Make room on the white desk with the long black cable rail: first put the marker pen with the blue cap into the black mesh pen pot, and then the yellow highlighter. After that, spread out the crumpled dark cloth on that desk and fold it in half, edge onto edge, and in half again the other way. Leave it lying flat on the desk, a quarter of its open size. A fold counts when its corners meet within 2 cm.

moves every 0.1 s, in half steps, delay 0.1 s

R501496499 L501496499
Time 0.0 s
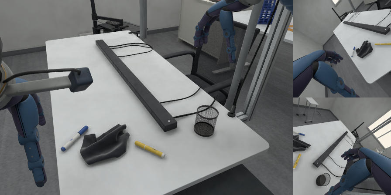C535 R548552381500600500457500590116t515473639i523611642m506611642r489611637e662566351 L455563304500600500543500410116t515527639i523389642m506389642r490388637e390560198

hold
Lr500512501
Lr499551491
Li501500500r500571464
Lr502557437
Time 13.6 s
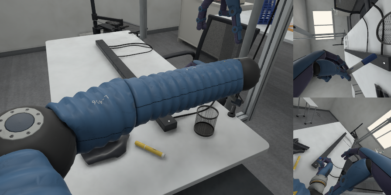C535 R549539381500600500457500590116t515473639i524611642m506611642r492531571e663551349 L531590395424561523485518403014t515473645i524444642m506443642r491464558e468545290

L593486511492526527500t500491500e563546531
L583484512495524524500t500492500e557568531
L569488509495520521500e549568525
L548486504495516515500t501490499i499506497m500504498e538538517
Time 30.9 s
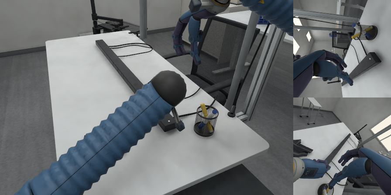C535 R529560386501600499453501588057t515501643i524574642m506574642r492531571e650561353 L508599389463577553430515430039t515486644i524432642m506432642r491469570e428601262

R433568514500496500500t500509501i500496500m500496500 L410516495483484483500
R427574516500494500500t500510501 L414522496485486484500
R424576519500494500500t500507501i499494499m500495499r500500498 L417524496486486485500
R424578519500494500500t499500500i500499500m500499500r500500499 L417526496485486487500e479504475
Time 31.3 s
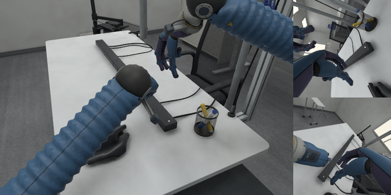C535 R515575390501600498450502586041t515512644i524568642m506568642r492531571e640567355 L489604387468586539440514421039t515486644i524432642m506432642r491469570e423603256

R423578518501494501500t500501500i500501500 L417526496485486487500
R425578516501494501500r500500501 L417526496485486487500
R425578516t500502500 L419528496486486485500
R424578519500496500500 L418526498486486485500
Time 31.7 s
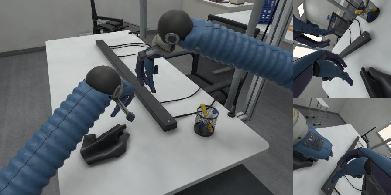C535 R499593394501600498446503584039t515514644i524568642m506567642r492531570e627574355 L472611386474593526450510414039t515486644i524432642m506432642r491469570e419604251

R424578519500494500500 L415526498486486485500
R424578519501494501500 L418526498485486487500
R427578519501494501500 L419528496483486485500
R436578517500490500500 L428532497485486484500e497502494
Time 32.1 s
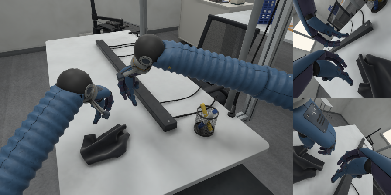C535 R483610398502600497443503582038t515515644i524568642m506568642r492531570e613581354 L455617385483598513460505409039t515486644i524432642m506432642r491469570e417605247

R447576514500488500500 L439542497485484484500
R462570509500484500500e458544488 L456546500483484485500
R477564505500482500500e471546489 L474548502485486487500
R491548505500484500500 L489540503488490490500
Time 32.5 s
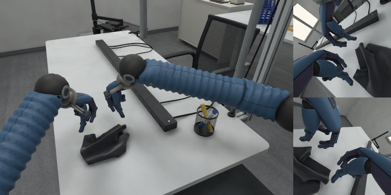C535 R472626401504600497435505576038t515515644i524568642m506568642r492531570e604589352 L443627384494600500470498405039t515486644i524432642m506432642r491469570e417607247

R499530501500486500500 L496524501493492493500
R501512499 L501512499496494496500
R503504497
R501498499
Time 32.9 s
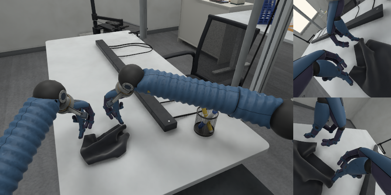C535 R471633402504600497429505570038t515515644i524568642m506568642r492531570e604591351 L442633384499600495475495403039t515486644i524432642m506432642r491469570e418608247

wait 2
L501496499
hold
R504494499
R506494500 L504494499
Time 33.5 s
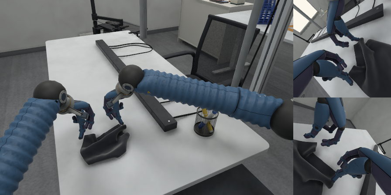C535 R471633402504600497429505570038t515515644i524568642m506568642r492531570e604591351 L442633384499600495475495403039t515486644i524432642m506432642r491469570e418608248

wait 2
L503496500
hold
R501498499 L501498499
R501504499 L501504499
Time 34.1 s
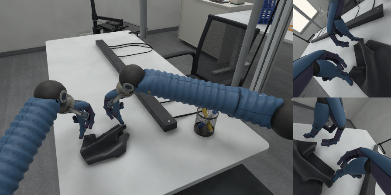C535 R471633402504600497429505570038t515515644i524568642m506568642r492531570e604591351 L442633385499600495475495403039t515486644i524432642m506432642r491469570e418608248

R501514499 L501512499
R503522500 L501522499
R503526500 L501526499
R503526500 L501526499
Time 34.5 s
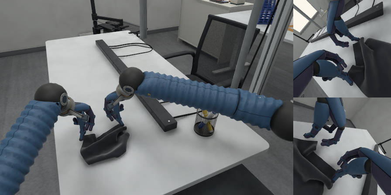C535 R471637402504600497429505570038t515515644i524568642m506568642r492531570e604593351 L442637384499600495475495403039t515486644i524432642m506432642r491469570e419610247

R501520499t500502500i500498500m500498500 L501520499t500498500i500501500m500502500
R501512499t500505500i500495500m500495500 L501512499t500496500i500504500m500504500
R501504499 L501504499t500495500i500504500m500504500
Rt500505500i500495500m500495500 Lt500495500i500504500m500504500
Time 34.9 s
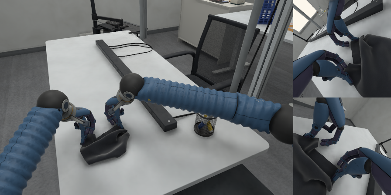C535 R471641402504600497429505570033t515517644i524564642m506564642r492531570e604595351 L442641384499600495475495403034t515484644i524435642m506435642r491469570e419612246

Rt500505500i500495500m500495500 Lt500495500i500504500m500504500
Rt500505500i500495500m500495500 Lt500495500i500504500m500504500
Rt500505500i500495500m500495500 Lt500495500i500504500m500504500
Rt500505500i500495500m500495500 Lt500495500i500504500m500504500
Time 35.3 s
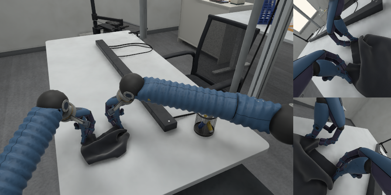C535 R471641402504600496429505570023t514520644i524558642m506558642r492531570e604595351 L442641384499600495475495403025t515480644i524440642m506440642r491469570e419612247

Rt500505500i500495500m500495500 Lt500495500i500504500m500504500
Rt501505500i500495500m500495500 Lt500495500i500505500m500505500
Rt501505500i500495500m500495500 Lt500495500i500505500m500505500
Rt501505500i500495500m500495500 Lt500495500i500505500m500505500
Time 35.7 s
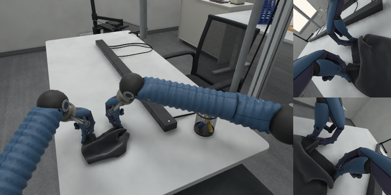C535 R471641402504600496429506570013t514523644i524551642m506551642r492531570e604595351 L442641384499600495475495403016t514476644i524446642m506446642r491469570e419612247

Rt500505500i500495500m500495500 Lt500495500i500505500m500505500
Rt501500500i500494500m500495500 Lt501495500i500505500m500505500
R503502500i500494499m500494499 Lt501495500i500505500m500505500
R503498500t501502500i499498499m500498499 L503496500t501495500i500505500m500505500
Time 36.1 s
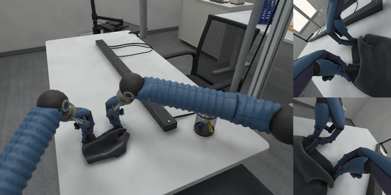C535 R471641402504600496429505570008t514524644i525546643m506546643r492531570e604595351 L442641384499600495475495403006t514473644i524452642m506452642r491469570e419612247

R503490500t501514500i497494497m500495497r500500498 L504488499t500495500i500506500m500505500
R503474497t501525498i496489494m500492494r500500496 L503472497t500495500m500505500
R506454494t502530497i496487493m499489493 L503454494i499504499
R512436483t502529497i496487494m499489494r500500496 L507436485501498501500t501493500i498505498m500504498
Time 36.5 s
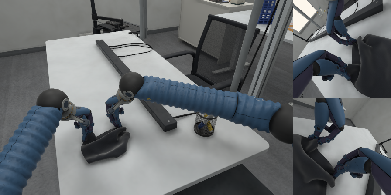C535 R471638402504600497429505570000t515528644i524544642m507543641r492531567e605592351 L442638384499600495475495403001t514472644i525456643m506456643r491469570e418610247

R521430472m499488494r500501496 L515428472501494501500t501482499i496509496m499508495r500499497e487474495
R530430456 L522428457500490500500t502471497i495513493m499512492r500500496e479476484
R540430443t501529496i495487494r500501497 L527430444499488499500t503469496r500500496
R547434431r500501497 L533434433499486499500i495513493m497513492r500499496
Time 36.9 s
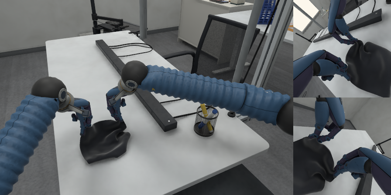C535 R476624395504600497429505570000t516529645i524543642m509543641r491532563e612587353 L445624378499600495480495402000t515471644i524458643m509457643r491469567e413605242

R552434426r500501497e548488507 L535432426500484500500r500499496
R553434422497502500500r500501497e545488504 L537434423500482500500t502470496r500499497
R553436419m497488493r500501498e542486504 L537434423497482500500r500499497
R552432421r499502499 L536434425497482500500i497514492r500499497
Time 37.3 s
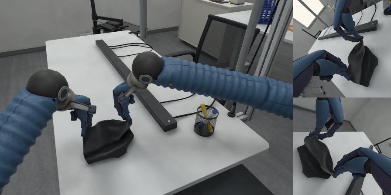C535 R486611379503600497430504571000t515529644i524543642m508542641r491534559e623583355 L452611362499600496492496400000t514471644i522457643m509457642r491467562e408602235

R552440424499502499500i496487493r499502499 L536440427497484500500r500499497
R546444432 L531444434499486499500i496514493r500499497
R540450443 L528450446499488499500i494512494r500498498
R528464460i494489494 L521464461499492501500
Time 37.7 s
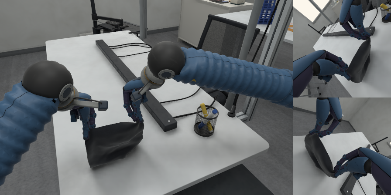C535 R496599364503600497431504572000t514529644i525542642m504541641r490536558e631578355 L459599348500600495503495400000t515471644i526459642m509457643r491466558e404598231

R518478475 L513476476499494501500
R510488488 L506488489
Ri496487494 L503494494t503470496
hold
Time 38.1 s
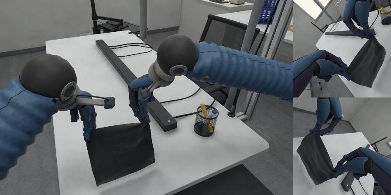C535 R499595360503600497431505572000t513530644i523543642m504541641r490536558e632576355 L461595343500600495507495400000t514470644i524458643m509457642r491464558e404597230

Ri495488494
Ri494489494
hold
hold
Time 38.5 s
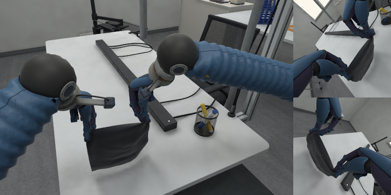C535 R499595360504600496431505572000t513530644i523542642m504541641r490536558e632576355 L461595343500600495507495400000t514470644i524458643m509457642r491464558e404597230

hold
hold
hold
R500504506 L500504506
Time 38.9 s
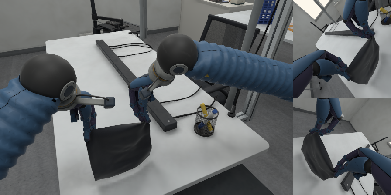C535 R499595360504600496431505572000t513530644i523542642m504541641r490536558e632576355 L461595343500600495507495400000t514470644i524458643m509457642r491464558e404597230

R495514513 L497514514
R491530525 L491528525e506512506
R485540536 L485540536e508514509
R480552549 L479552548
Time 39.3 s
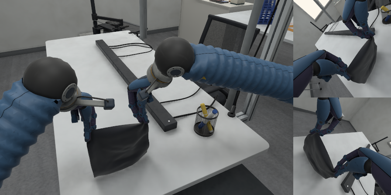C535 R497600364504600496431505572000t513530644i523542642m504541641r490536558e631579355 L460600347500600495507495400000t514470644i524458643m509457642r491464558e405599231

R477558557 L474558557
R476562564 L474560563
R474560566 L474560566
R471558566 L471558566
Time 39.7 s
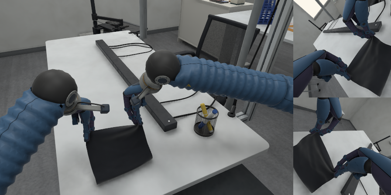C535 R492613376504600496430506572000t513530644i523542642m504541641r490536558e627585355 L454613360500600494507494400000t514470644i524458643m509457642r491464558e409604236

R473556567 L471556566
R473556567 L471554566
R473556564 L474556566e529514536
R476552562 L474552560
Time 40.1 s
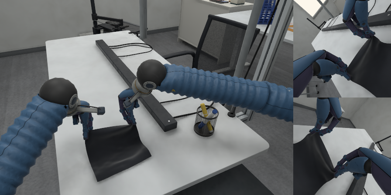C535 R485626391504600496430506572000t513530644i523542642m504541641r490536558e619589354 L448626374500600494507494400000t514470644i524458643m509457642r491464558e414607242

R477546555 L477546555
R482538548 L480538546
R485530536m501489494e463524491 L486530538
R491522528t503518499i499496497m502497497r501499503 L489520527t502481498i498503496m497505495r500501503
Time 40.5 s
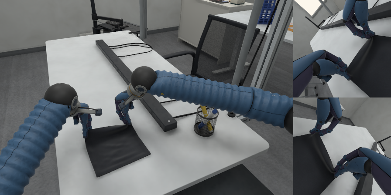C535 R480636402504600496430506572000t513530644i523542642m504541641r490536558e613593352 L443636385500600494507494400000t514470644i524458643m509457642r491464558e419609248

R492514518t502499501i501514500m502514500r501496508 L492512518t501500501i501486500m499489499r500502506
R497506508t501486500i501519500m501524501r500498508 L497508508t501514500i500479500m499479500r500505509
R500500503t500481500i501521500m500523501r500499507 L500500503t501519500i500483499m499480499r500503509
R501494501t500486499i499517499m500517500r500499506 Li499486499m499486500r500501506
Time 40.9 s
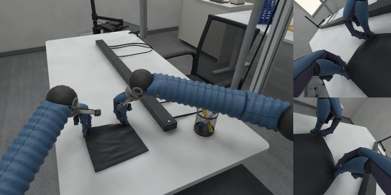C535 R479639405504600496430506572023t515522645i525559642m506561642r491533566e611594352 L441639389500600494507494400022t515477645i524441642m507440642r491469566e420609250

R501492501t500496499i499507499m500506500 L501490501t500504500i499493500m499495500
R500486500i499500500m500499500 L501486501i500497501
R499480501t500504500m500498500r500500499 L501480504500502500500
R496474504500498500500t500510501i499494499m500495499r500500496 L501476507
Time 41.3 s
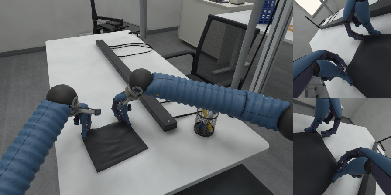C535 R478638406504600496430505572038t515516644i524569642m506570642r491532571e610593352 L441638389500600495507495400039t515485644i524432642m506432642r491469570e421608250

R494472506500496500500t500498500i500499500m500498500r500499500 L503472509500504500500
R494476506500496500500r500500502 L503476509500504500500
R496484504500496500500i500502501m501501501r500500502 L503480506500504500500
R499490501i500502501 L503488503
